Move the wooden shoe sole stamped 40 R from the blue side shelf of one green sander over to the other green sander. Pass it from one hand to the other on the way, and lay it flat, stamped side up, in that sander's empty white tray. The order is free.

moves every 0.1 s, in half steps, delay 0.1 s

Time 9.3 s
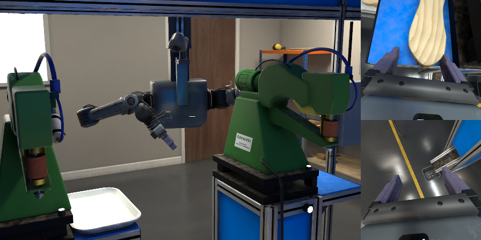C511 R489620726562578509516499401094e382588750 L612634687524567430406498466094e636562795

hold
L496500498
hold
hold
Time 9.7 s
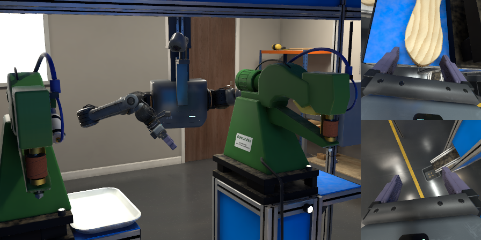C511 R489620726562578509516499401094e382588750 L610634686524567430406499466094e636562793

L503498485
L508496467500502500500
L512496453e485496473
L514496451498502501500e484494472
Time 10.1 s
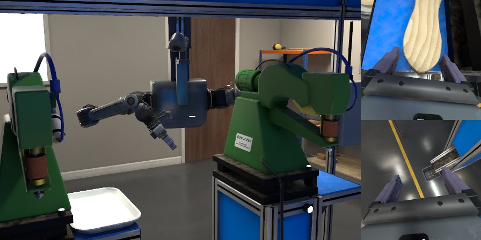C511 R489620726562578509516499401094e382588750 L612634681523567430406499467094e635562792

L513498457
L511502467
L506504476
L505502485
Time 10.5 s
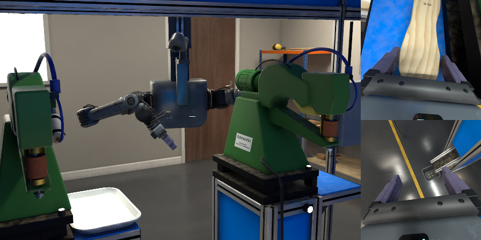C511 R489620726562578509516499401094e382588750 L614634672523567429405498468094e631561786

L503502492
hold
hold
L498498501500500500460
L500498500500500500460
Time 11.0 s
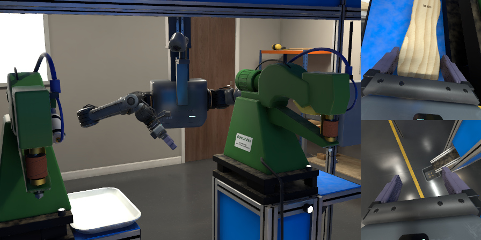C511 R489620726562578509516499401094e382588750 L614634671523567429405498468094e630562785

L500500500500500500460
L500500500500500500460
L500500500500500500490
L500500500500500500490
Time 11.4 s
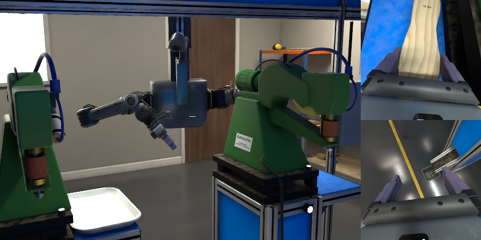C511 R489620726562578509516499401094e382588750 L614634671523567429405498468087e630562785

L500500500500500500490
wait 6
L498478510
L497454521500502500500
L502432536499510498500
L511426556499520498500
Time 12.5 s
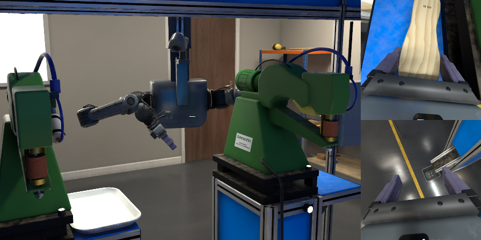C511 R489620726562578509516499401094e382588750 L614629673522567429405498468087e631560787

L527446577500534500500
L541470591500548500500
L545484596498554501500
L539488598497554500500
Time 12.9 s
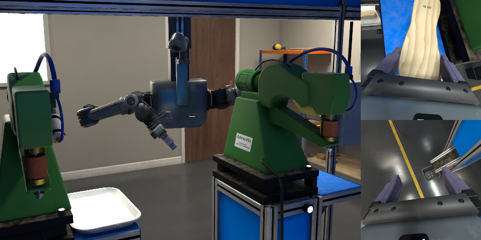C511 R489620726562578509516499401094e382588750 L619618689504568427400498493087e642563810

L522494602497554500500
L502500607498554501500
L471512610500552500500
L444524609500548500500
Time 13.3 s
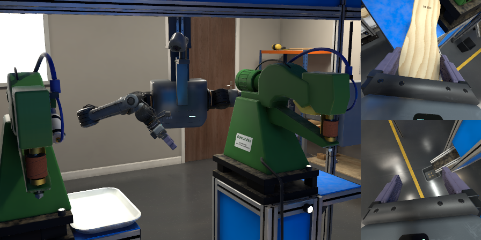C511 R489620726562578509516499401094e382588750 L624617711473567431406498534087e646575834

L420530598500544500500e490544556
L406532581498542501500e491540539
L392532559498538501500
L382534541500536500500
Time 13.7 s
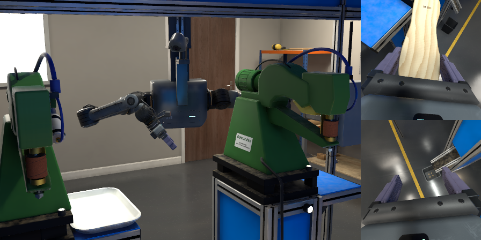C511 R489620726562578509516499401094e382588750 L608623732452567444423498563087e645584846

L376530525500536500500
L372524510498534501500
L368522500500532503500
L366520491500530503500
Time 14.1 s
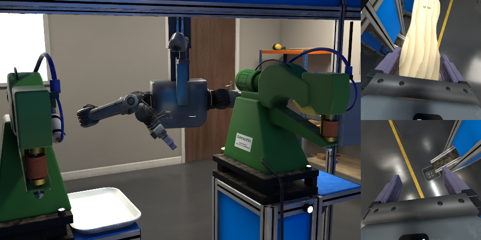C511 R489620726562578509516499401094e382588750 L581629739440568458442499581087e646580841

L369516486498528501500
L374514482498526501500
L375514478500526503500
R503500500 L380514474500526503500e459466366
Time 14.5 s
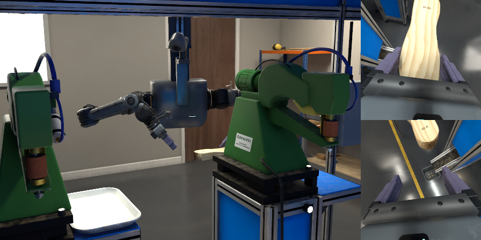C511 R489620726562578509516499401094e382588750 L553634737432568472460499592087e644569817

R520504501 L390512473498524501500e450472377
R538508501499500498500 L404510477498520501500e447484395
R544508502 L426506485498514501500
R538508501497498500500 L447502490500510503500
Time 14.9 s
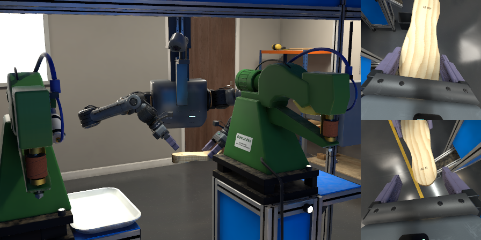C511 R493621726563577509516498401094e385589747 L528637732428568485477498597087e634563790

R523504502 L471502494
R507500499500500500500
R500500500 L499498498498500501500
hold
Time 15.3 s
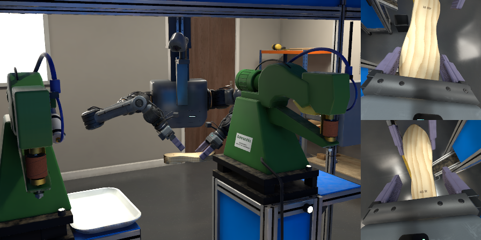C511 R498622726563578509517497401094e389590744 L521637731427567488482498598087e629563783

L500498500
B500496504
B500487510
B500477516
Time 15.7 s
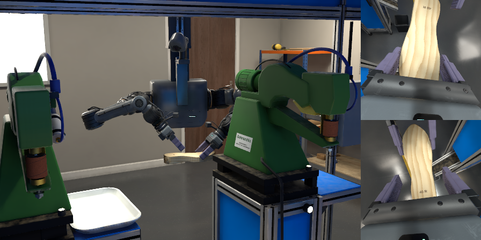C511 R499622726563577509517498401094e389590744 L521637731427568487482499598087e629563783

B501467523
B501459529
B502452534
B502445538
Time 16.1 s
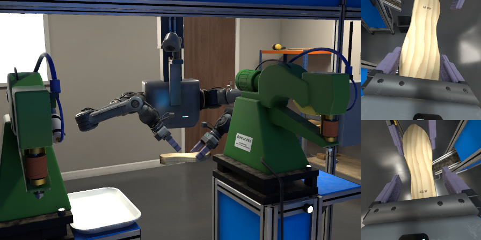C511 R492622724562577513524498403094e382590734 L515637730428567482475499597087e619563790

B503440543
B503437545
B503434547
B503432548
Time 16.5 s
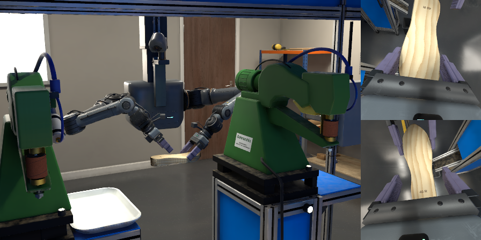C511 R481622718560578521536498407094e370590714 L502637727431567473463499593087e598563800

B503432548
B503434547
B504437545
B503442542
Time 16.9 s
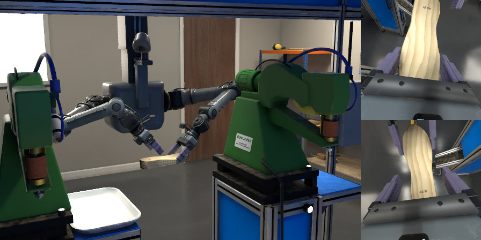C511 R468622709556578529549498413094e360590690 L488637722436567464450499586087e573563808

B502447538
B502453534
B501460528
B501469522
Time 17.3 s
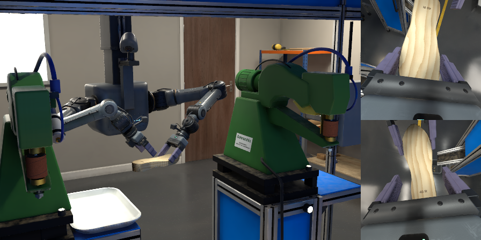C511 R461622702552578535558498419094e354590669 L479637716440567457441499581087e552563811

B501478516
B500488509
hold
hold
